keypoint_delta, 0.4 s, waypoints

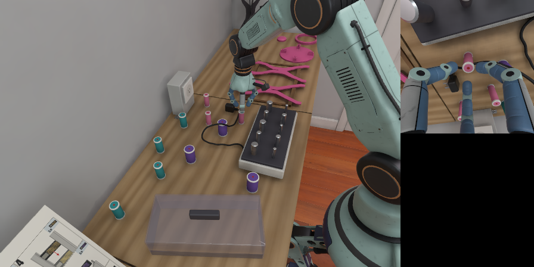R 107 628 799, 0 100 0, -92 0 -39, 34, tips 0 -27 146, 21 12 146, -21 12 146. Base. Camera 716, -6 69 72, 100 9 0

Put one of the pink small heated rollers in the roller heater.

R499533498503501502495501499t500500500i502501501m498501501 B500500500
